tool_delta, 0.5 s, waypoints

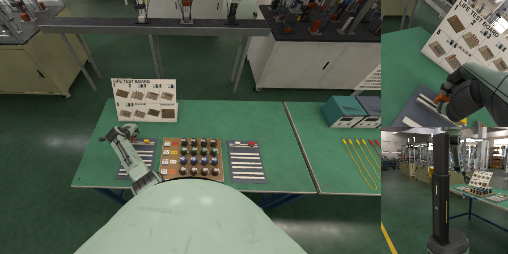R -364 897 540, 0 100 0, 3 0 100, 10, tips 20 43 148, 31 72 149, 9 72 149, -13 50 71. Base. Head 0 55. Camera 978, 0 82 57, 100 0 0

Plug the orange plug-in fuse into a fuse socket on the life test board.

R424450489500500500490t503527489i498487495m499485493r500501497 B500500500
